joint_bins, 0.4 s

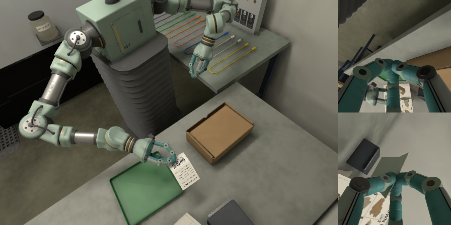R joints 52 64 -78 111 -27 -24 110, 594 -247 162, 87 45 -19, 17 9 98, 0, tips 0 -5 145, 5 6 144, -5 5 145. L joints 60 54 -58 132 -116 90 113, 371 123 176, 2 -54 -84, 39 78 -49, 0, tips 0 2 145, 5 -6 147, -5 -6 146. Torso joints 361. Base. Camera 859 -404 869, -49 34 -80, 68 72 -12

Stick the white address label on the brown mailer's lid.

128 128 128 129 128 128 128 76 128 128 128 128 128 128 128 128 128 128 128 128 129 128 128 128 93 128 128 128 128 128 128 128 128 128 128 128 128 128
